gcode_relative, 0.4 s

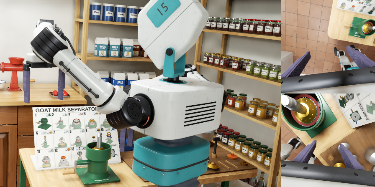R 416 -118 940, 1 1 -100, 44 -90 0, 82. L 426 310 1208, 0 0 -100, 0 -100 0, 128. Base. Camera -799 1010 1530, 70 -69 -20, -69 -72 8

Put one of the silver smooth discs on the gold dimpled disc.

T1 G91 G1 X-0.2 Y-74.2 Z-49.0
